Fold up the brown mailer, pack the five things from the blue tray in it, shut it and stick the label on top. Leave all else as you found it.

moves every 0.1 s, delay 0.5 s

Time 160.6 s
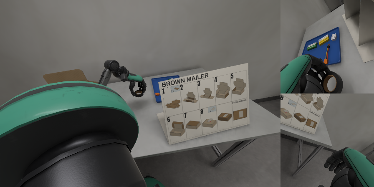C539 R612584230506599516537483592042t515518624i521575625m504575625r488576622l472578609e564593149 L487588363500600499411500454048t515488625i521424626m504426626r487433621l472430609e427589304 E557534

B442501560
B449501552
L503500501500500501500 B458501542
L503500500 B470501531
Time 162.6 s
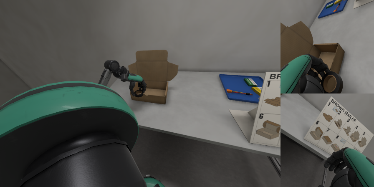C539 R612584231506599516537483591042t515518624i521575625m504575625r488576622l472578609e563594149 L487588363500600499411499454048t515488625i521424626m504426626r487433621l472430609e424589301 E557534

L546501525501501499500
L537513521
L525528515
L513538508i499512498m501508497
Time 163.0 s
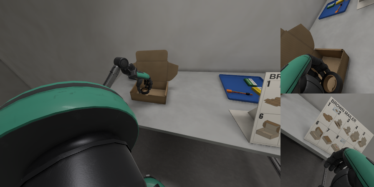C539 R612584231506599516537483591042t515518624i521575625m504575625r488576622l472578609e563594149 L499588370499600499411499454048t515488625i521424626m504426626r487433621l472430609e426585310 E557534

L504542503
L500541500
L500537499
L500528500
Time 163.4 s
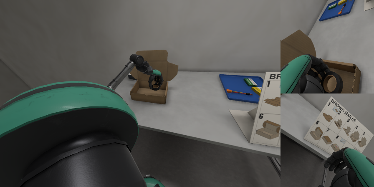C539 R612584231506599516537483591042t515518624i521575625m504575625r488576622l472578609e563594149 L516592380499600499411499455048t515488625i521424626m504426626r487433621l472430609e433578324 E557534

L500519500
L500509500
hold
hold
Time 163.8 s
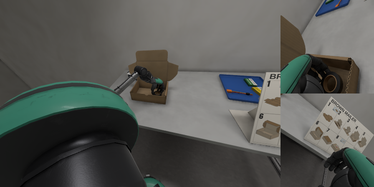C539 R612584231506599516537483591042t515518624i521575625m504575625r488576622l472578609e563594149 L518609381500600499411499455048t515488625i521424626m505426625r487433621l472430609e434582321 E557534

Lt501485498i499509498m500506498
Lt500495500i500503500m500502500
Lt500501500i500499500m500499500l500499500
Lt500501500i500498500m500498500r500498500l500498500
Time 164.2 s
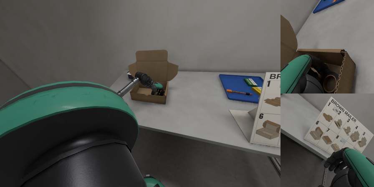C539 R612584231506598516537483591042t515518624i521575625m504575625r488576622l472578609e563594149 L518616381500600500411500455048t515488625i521424626m505426625r487433621l472430609e434585318 E557534

Lt500501500i500498500m500498500r500497500l500497500
L500500500t500502500i500498500m500498500r500496500l500497500
Lt500505500i500494500m500493500r500493500l500493500
Li500493500m500491500r500488500l500486500
Lt500501500r500488500l500486500
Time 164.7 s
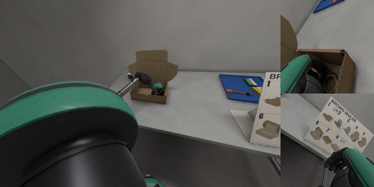C539 R612584231506599516537483591042t515518624i521575625m504575625r488576622l472578609e563594149 L518616381500600500411500455050t515490625i521424626m504426625r487433621l472430609e434585318 E557534

Lt500498500m500496500r500490500
L500497500l501497500
L500485500
L500471500
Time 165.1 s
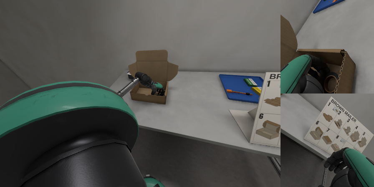C539 R612584231506599516537483591042t515518624i521575625m504575625r488576622l472578609e563594149 L518616381500600500411500455059t515493625i521419626m504420625r487426622l472424609e434585318 E557534

L500459500l500499500
L499452500
L493451497
L485456492
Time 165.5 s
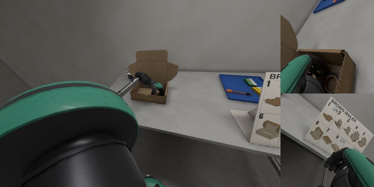C539 R612584231506599516537483591042t515518624i521575625m504575625r488576622l472578609e563594149 L518616381500600499411500455063t515493625i521415626m504415625r487414622l472411609e434584318 E557534

L472472483
L461487477
L455497474
L454500475
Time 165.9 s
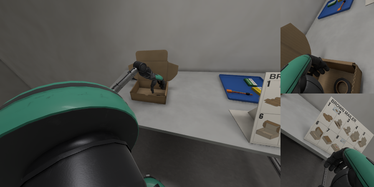C539 R612584231506599516537483591042t515518624i521575625m504575625r488576622l472578609e563594149 L518598381500600500411500455063t515492625i521415626m504414625r487414622l472411609e434580323 E557534

L455501475
L456501476
L461500479
L469500483
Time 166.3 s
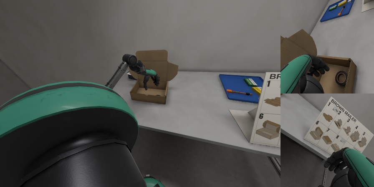C539 R612584231506599516537483591042t515518624i521575625m504575625r488576622l472578609e563594149 L508588375501600500411501455063t515492625i521415626m504414625r487414622l472411609e430581318 E557534

L482501491
L494501497
hold
hold
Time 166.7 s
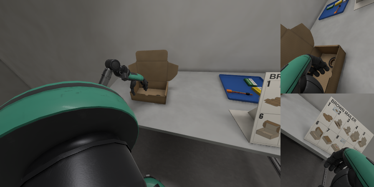C539 R612584231506599516537483591042t515518624i521575625m504575625r488576622l472578609e563594149 L487587363501600500411501455063t515492625i521415626m504414625r487414622l472411609e424589303 E557534

hold
hold
L499500500
hold
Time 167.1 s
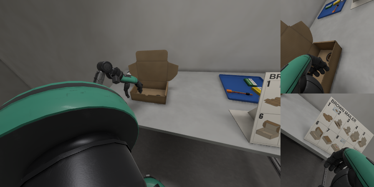C539 R612584231506598516537483591042t515518624i521575625m504575625r488576622l472578609e563594149 L481587360500600500411500455063t515492625i521415626m504414625r487414622l472411609e423591296 E557534

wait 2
B501500499
B505500495
L500500500 B512499489
B518499482
B524499477
B529498472
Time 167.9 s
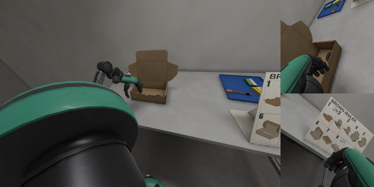C539 R612584231506599516537483591042t515518624i521575625m504575625r488576622l472578609e563594149 L480587360500600500411500455063t515492625i521415626m504414625r487414622l472411609e423590296 E557534

B534497467
B538497463
B542497460
B544497458
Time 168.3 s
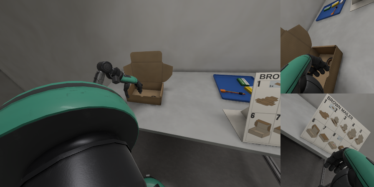C539 R612584231506598516537483591042t515518624i521575625m504575625r488576622l472578609e563594149 L480587360500600500411500455063t515492625i521415626m504414625r487414622l472411609e421591295 E557534

B546497456
B546497455
B546496455
B545496456
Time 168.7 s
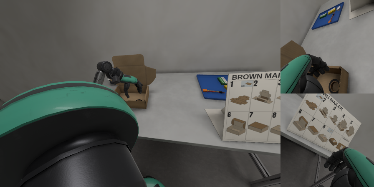C539 R612584231506598516537483591042t515518624i521575625m504575625r488576622l472578609e562594149 L480587360500600500411500455063t515492625i521415626m504414625r487414622l472411609e420591294 E557534

B544497458
B541497460
B538497464
B533498468
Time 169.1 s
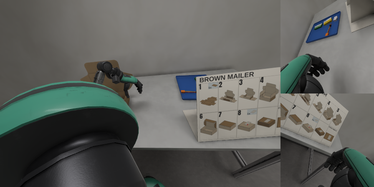C539 R612584230506599516537483591042t515518624i521575625m504575625r488576622l472578609e562593149 L480587360500600499411500455063t515492625i521415626m504414625r487414622l472411609e419590294 E557534

B528499473
B523499478
B517499483
B511499489
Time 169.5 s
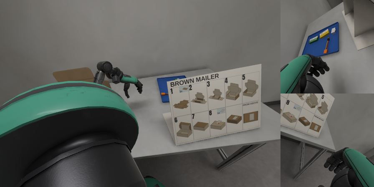C539 R612584230506599516537483591042t515518624i521575625m504575625r488576622l472578609e562593149 L480588359500600499411500455063t515492625i521415626m504414625r487414622l472411609e420590294 E557534

hold
hold
hold
hold
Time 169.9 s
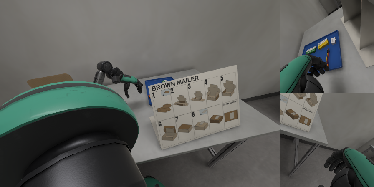C539 R612584230506599516537483591042t515518624i521575625m504575625r488576622l472578609e562593149 L480587360500600499411500455063t515492625i521415626m504414625r487414622l472411609e421590295 E557534

hold
hold
hold
hold
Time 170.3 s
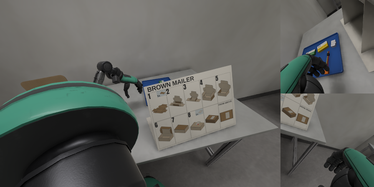C539 R612584231506598516537483591042t515518624i521575625m504575625r488576622l472578609e563594149 L480587360500600500411500455063t515492625i521415626m504414625r487414622l472411609e423590296 E557534

L503501504500495500500t500498500i500502500m500503500r500503500l500501500
L507502508500489500500t500492500i500504500m500505500r500505500l500506500
L510504511500485500500t500495500i500504500m500505500r500505500l500509500
L511505513500483500500t500496500i500505500m500505500r500505500l500507499
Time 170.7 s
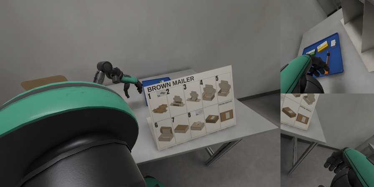C539 R612584231506599516537483591042t515518624i521575625m504575625r488576622l472578609e563594149 L480587360500600500411500455063t515492625i521415626m504414625r487414622l472411609e423590296 E557534

L511504514501483500500t500496500i500505500m500505500r500505500l500501499
L510504513501483500500l500500499
L511504513501482500500t500499500m500501500
L511504513500482500500t500493499i500505499m500503499l500501500
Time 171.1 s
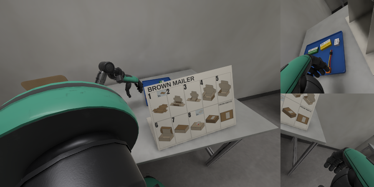C539 R612584231506599516537483591042t515518624i521575625m504575625r488576622l472578609e563594149 L482588362500600499416500446055t515488625i521417626m504418625r487418622l473416610e423591297 E557534

L511504513500483500500t499499500i500501500m500501500
L511504513500483500500
L510504512501483500500m500499500
L510505512501483500500t500501500
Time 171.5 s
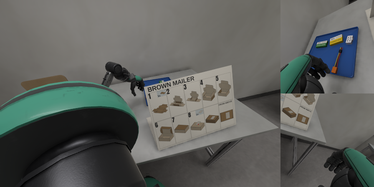C539 R612584231506599516537483591042t515518624i521575625m504575625r488576622l472578609e563594149 L487590368500600499432500426046t516484625i521423626m504423625r487423622l473421609e424591299 E557534

L511505512501482500500
L512504513500482500500
L511504513500483500500
L510504513500483500500
